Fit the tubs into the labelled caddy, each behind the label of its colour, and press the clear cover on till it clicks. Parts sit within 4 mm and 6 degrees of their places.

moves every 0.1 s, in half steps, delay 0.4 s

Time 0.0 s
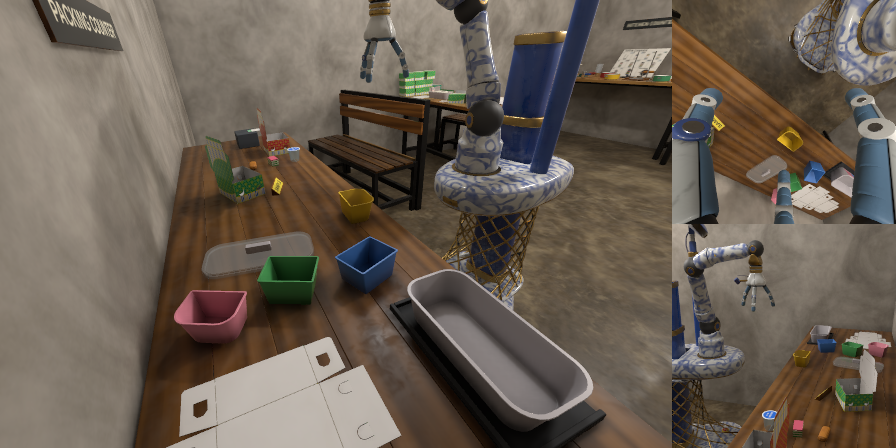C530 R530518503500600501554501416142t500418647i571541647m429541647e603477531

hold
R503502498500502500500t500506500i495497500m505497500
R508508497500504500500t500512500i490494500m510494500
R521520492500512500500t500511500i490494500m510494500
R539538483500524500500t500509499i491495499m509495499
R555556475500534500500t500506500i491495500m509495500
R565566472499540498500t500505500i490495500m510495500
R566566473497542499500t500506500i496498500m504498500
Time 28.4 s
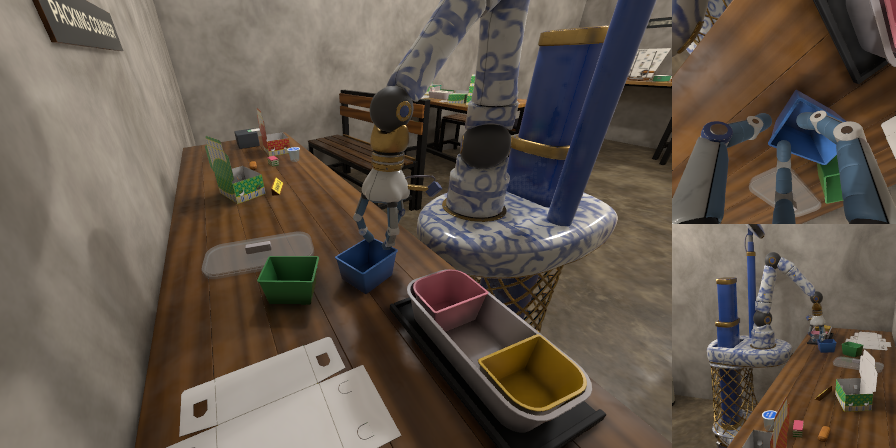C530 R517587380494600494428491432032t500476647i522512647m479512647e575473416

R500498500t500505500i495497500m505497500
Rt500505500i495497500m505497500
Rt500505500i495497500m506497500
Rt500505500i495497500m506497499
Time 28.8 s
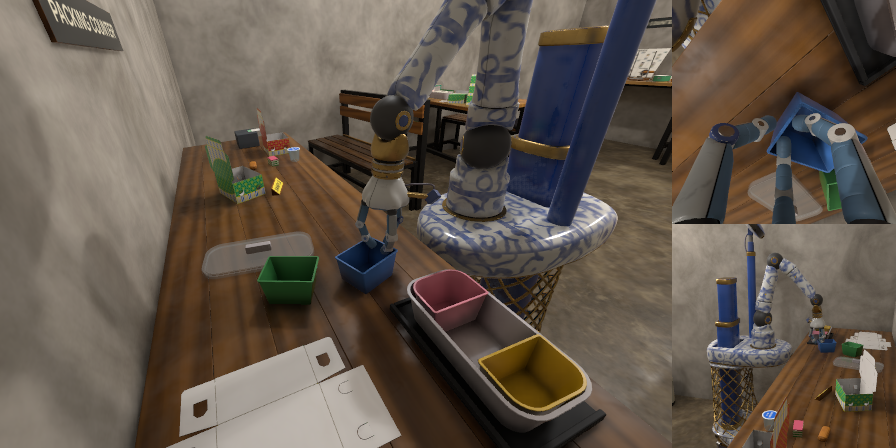C530 R517590380494600494428491432020t500482647i516509647m485508647e575474413

Rt500505500i495497500m506497499
Rt500500499i494497499m501499499
Rt500504498i496497498m504497498
Rt500510495i490493493m511492493
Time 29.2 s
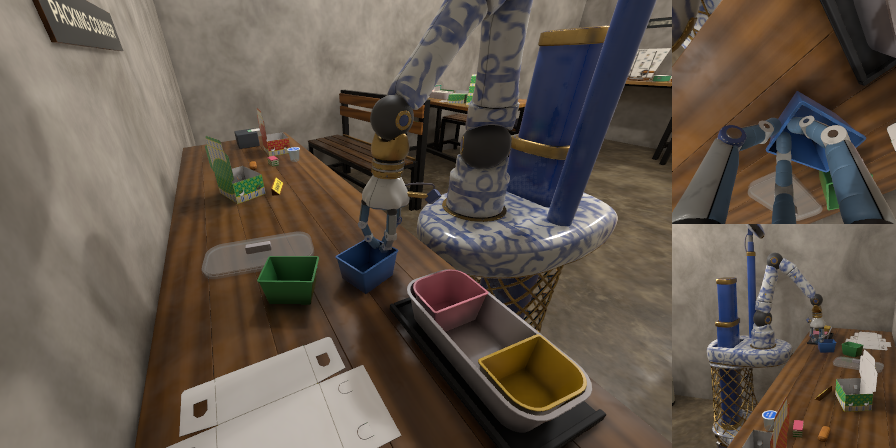C530 R517590380493600494428491432009t500488647i512507647m490506647e575474414

Rt500516492i484490489m518489488
Rt500517491i482489487m519488486
Ri482489486
R500498500
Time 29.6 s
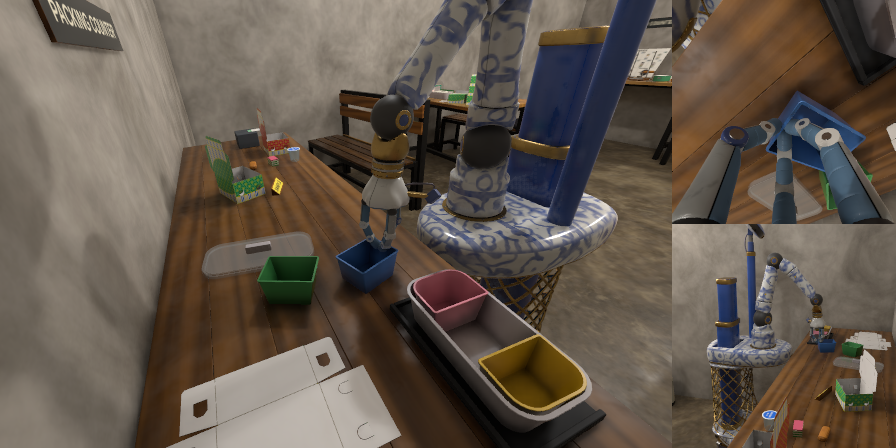C530 R517590380493600494428491432002t500490647i507505647m494504647e575474414

R500490500i482489487
R502478499m519488486
R504452495
R509426488499502498500
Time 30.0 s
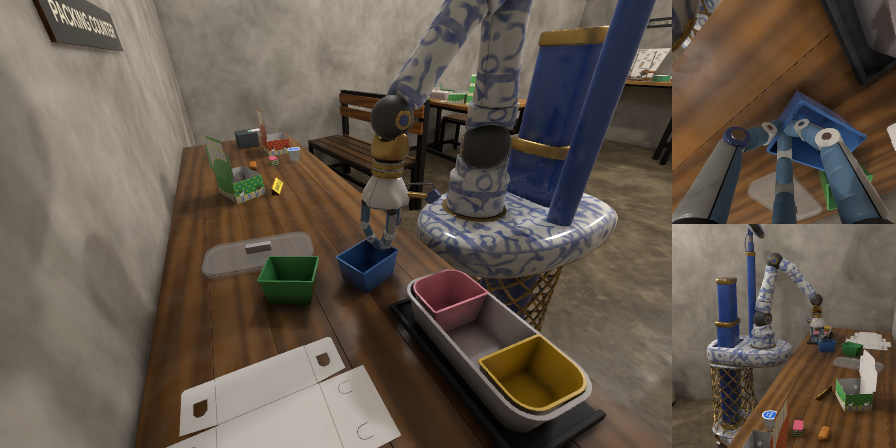C530 R517590380493600494428491432000t500491647i506504646m495504647e575474414

R525414468499506498500
R543418448500512500500
R561438424501516502500
R577462408500518500500
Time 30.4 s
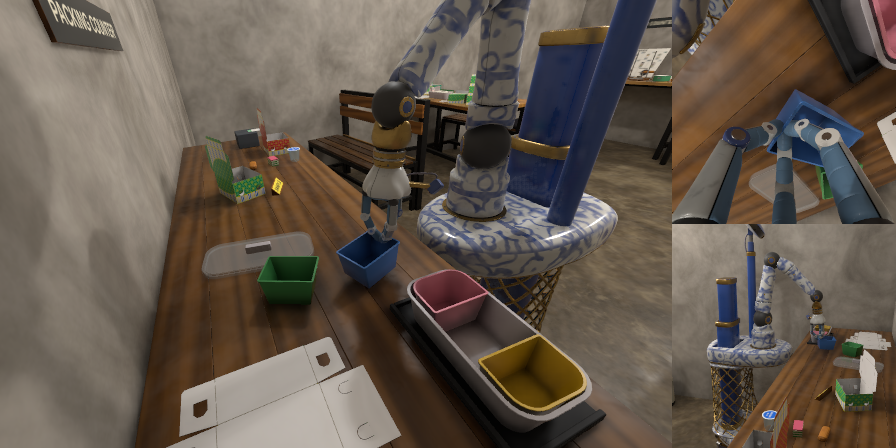C530 R518583379493600494427491432000t500491647i506504646m495504647e576473418

R583484399499520498500
R584496396499522498500
R582500397500522500500
R581502403500520500500
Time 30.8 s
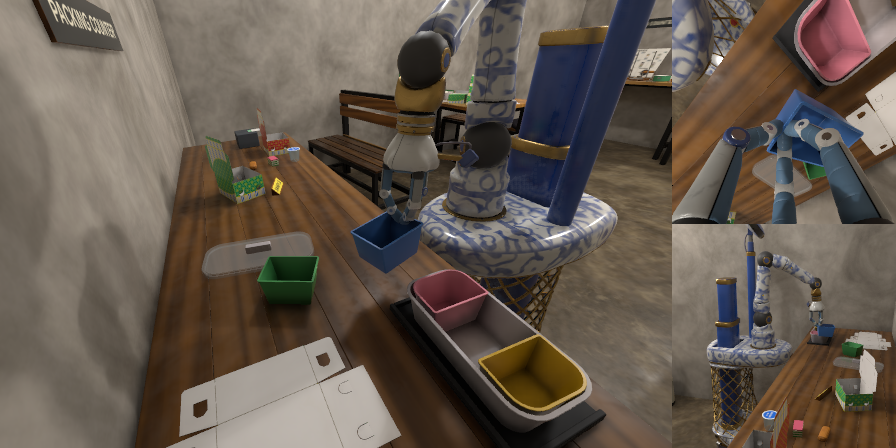C530 R528567367492600495422490439000t500491647i506504646m495504647e579472429

R571502414497516499500
R559502428497514499500
R545500447497512499500
R532500461499508498500e517508471
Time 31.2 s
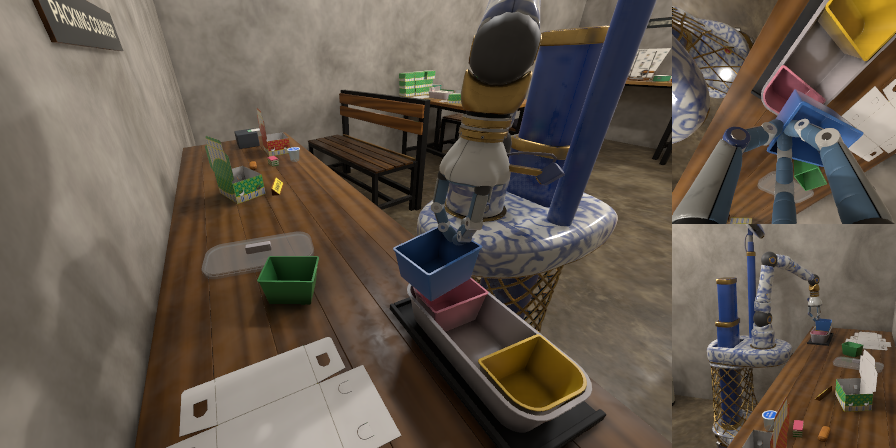C530 R545566345491600497413490452000t500492647i506504646m495504647e581472418

R517500478
R507500489498502501500
hold
hold
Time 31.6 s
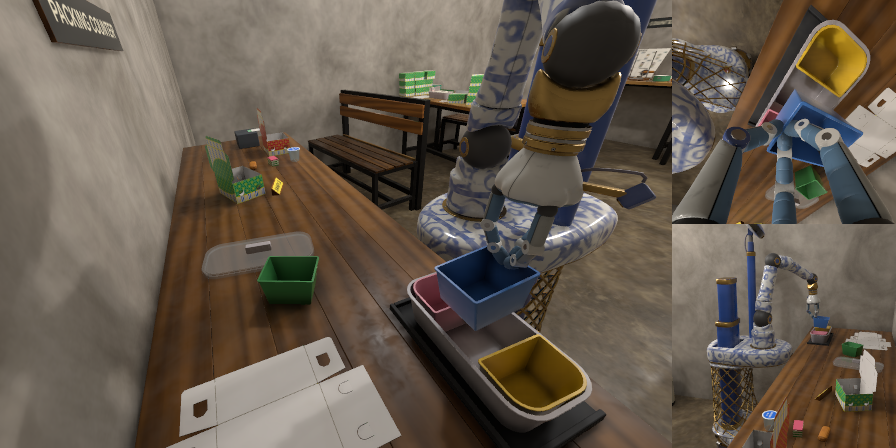C530 R557566331490599497409490461000t500492647i506504646m495504647e584474408

hold
R497508499
R495516496500502500500
R491530494500504500500
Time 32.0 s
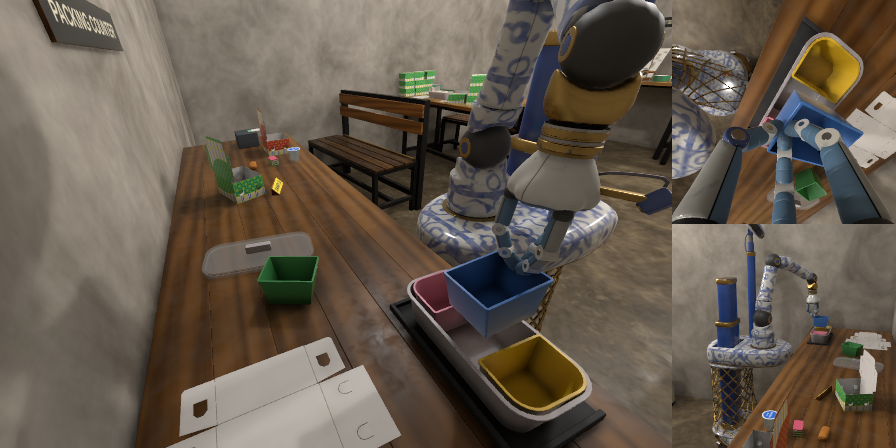C530 R558566329490599497408490462000t500492647i506504646m495504647e586475405

R491542494
R496550498500502500500
R500554500
R500550500
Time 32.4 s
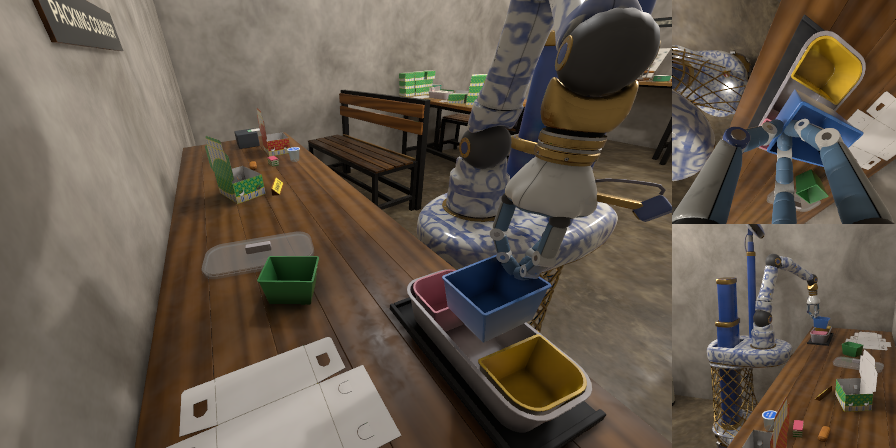C530 R558568329490599497408490463000t500492647i506504646m495504647e586476404

R500540500
R498528501
R500518500
R501510502
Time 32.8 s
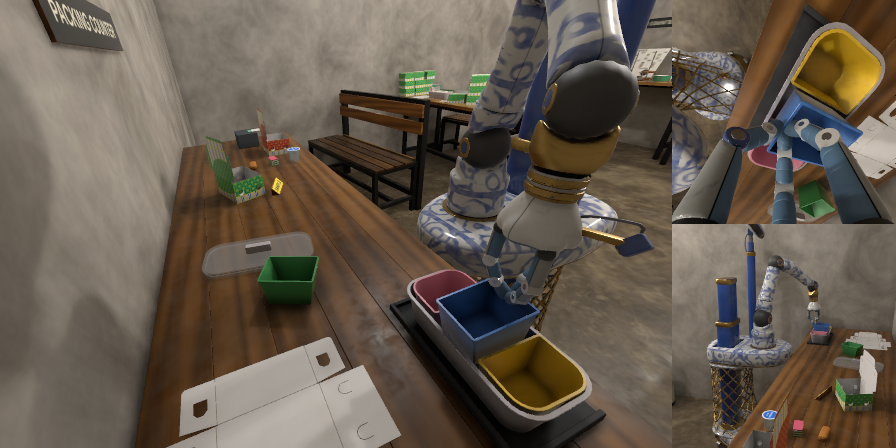C530 R557580328490599497407490464000t500492647i506504646m495504647e586478398

R500506500
hold
hold
hold
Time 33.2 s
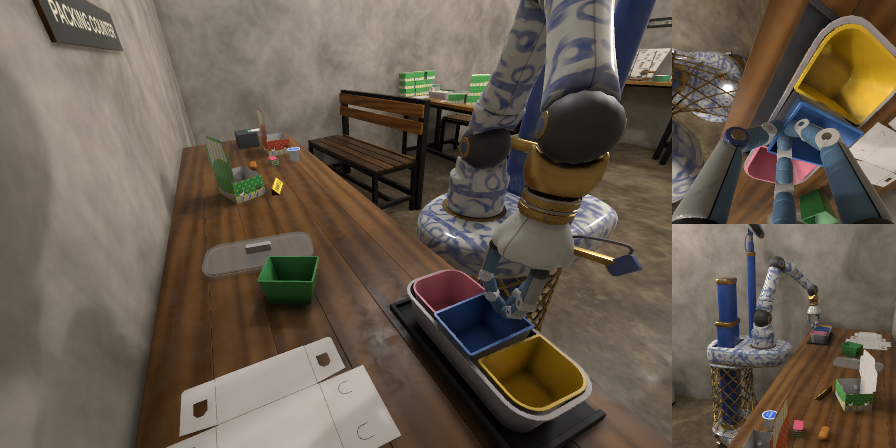C530 R557586328490599497407490464000t500492647i506504646m495504647e586479395

R504500502
R509500504501498502500
R509500504
R504500502502498499500
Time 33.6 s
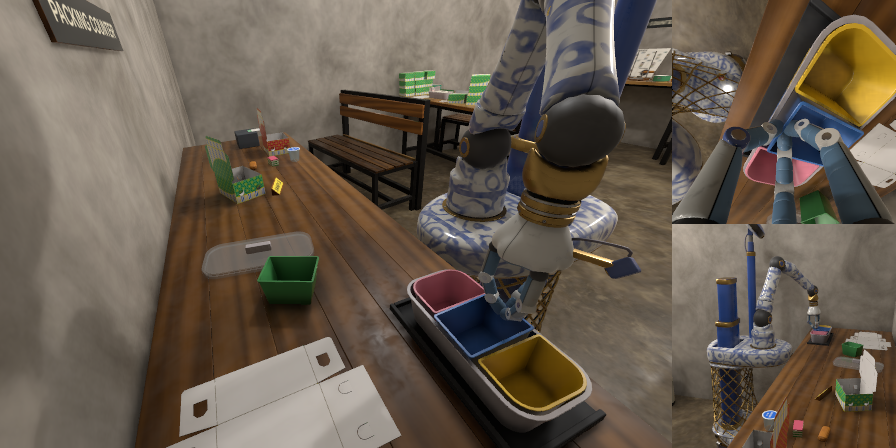C530 R557586328490599497407490464000t500491647i506504646m495504647e586479394

R501500502
R500500500500500500500
hold
hold
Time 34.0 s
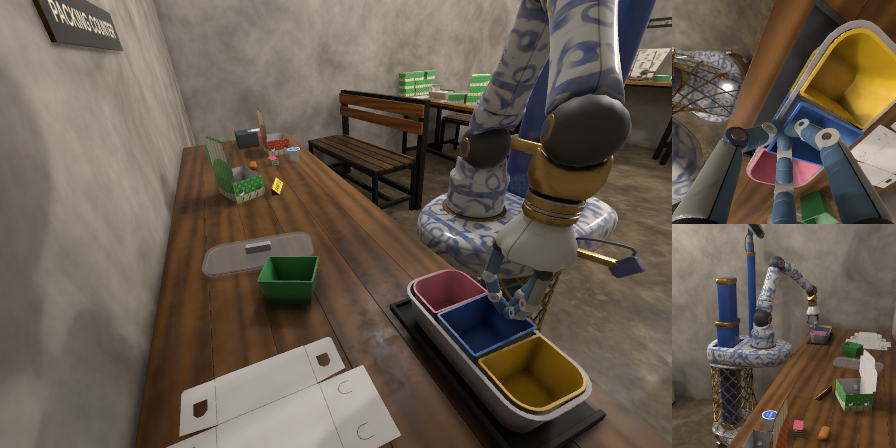C530 R558586329490599497408489463000t500492647i506504646m495504647e586479395

R497498499503500498500
R496498500505502497500
R496498500505502497500
R497498502
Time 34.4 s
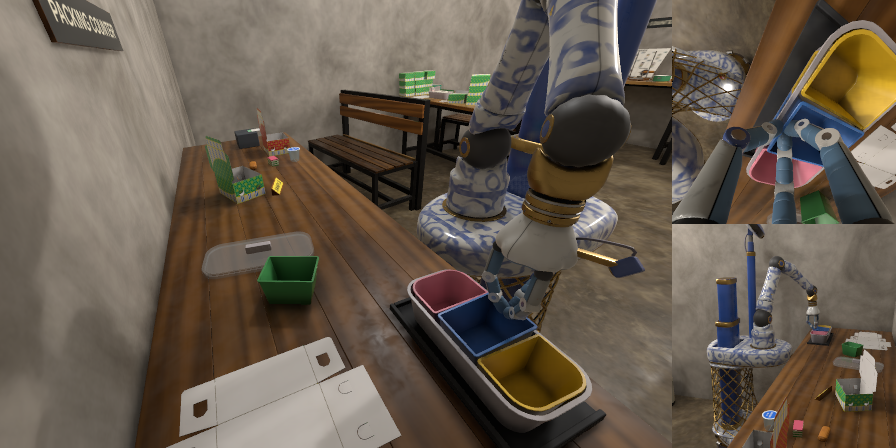C530 R558586329490599498408490463000t500492647i506504646m495504647e586479395

hold
hold
R500500500
hold
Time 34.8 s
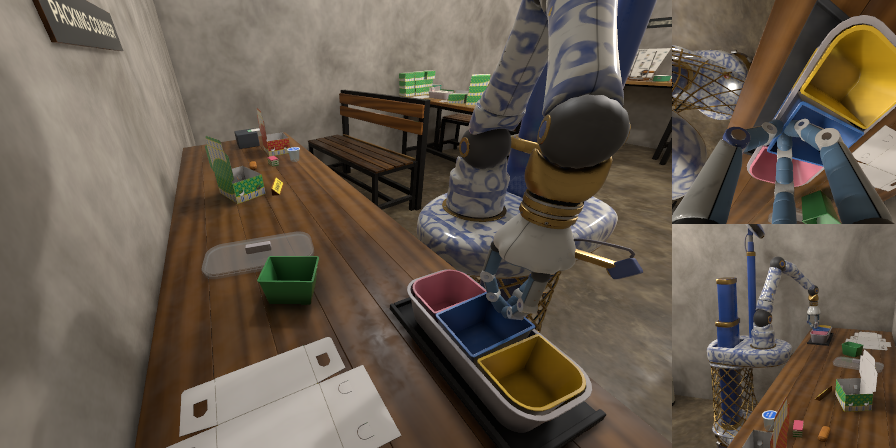C530 R557586329492600500407493464000t500492647i506504646m495504647e586480393

Rt500512494i486492491m515491490
R500498500t500504498i495497497m505497497
Rt500499500i501500500m499500500
R500498500t500499500i501500500m499500500
R500498500t500498499i501500499m499500499
Rt500498499i502501499m498501499
R500498500t500495499i504502499m494503499
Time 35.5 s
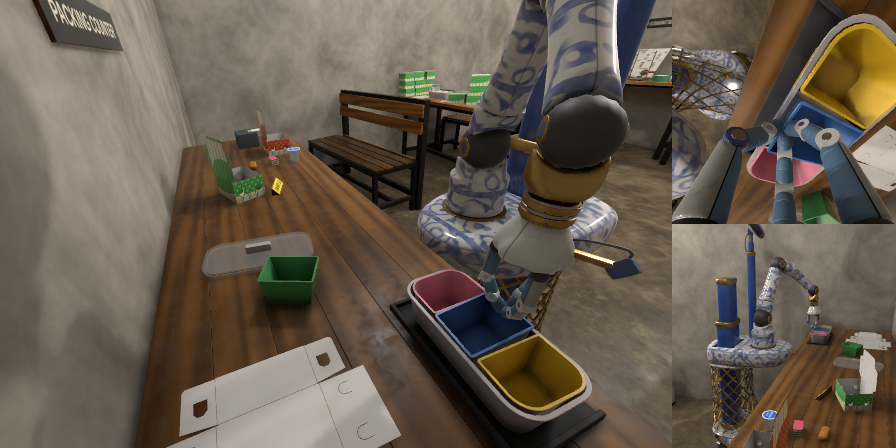C530 R557586329492600501407493464000t500491647i506505647m495504647e586480393

R500492500t500490500i509505500m488506500
R497484502t500486500i513507500m485507500
R485478509502494499500t500484501i516509501m484508501
R468476520502488499500t500483500i517509500m484509500
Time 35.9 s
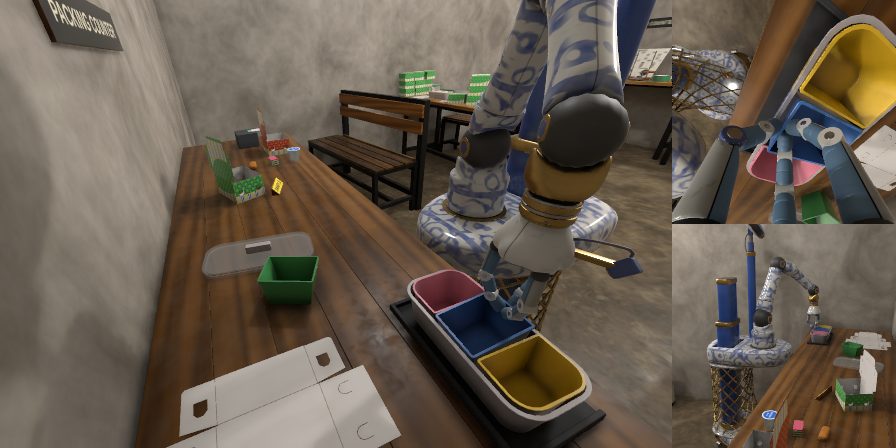C530 R557586329492600501407493464004t500488647i508506647m493505647e586480393

R441484537502478499500i513507500
R417492552502470499500m493504500
R397498562503464498500
R388500567503460498500
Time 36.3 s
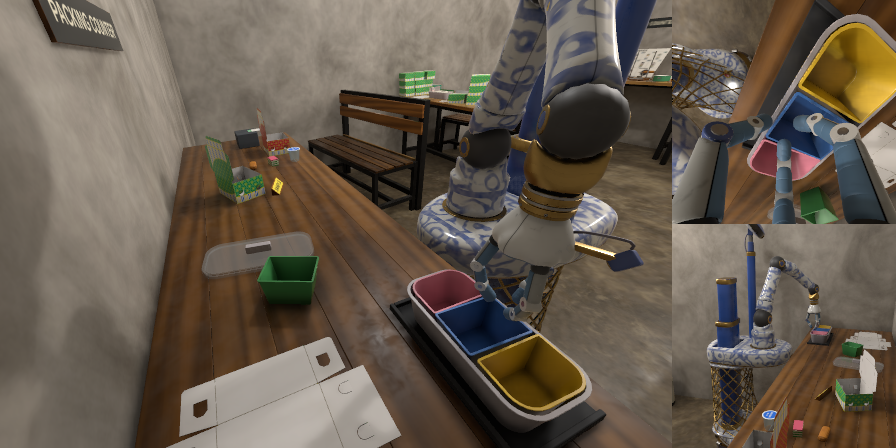C530 R556583329492600501408493462034t500474647i520512646m479512646e585479395

R385500569503458498500
R383498570502458499500
R385500569502458499500
R385500569502458499500
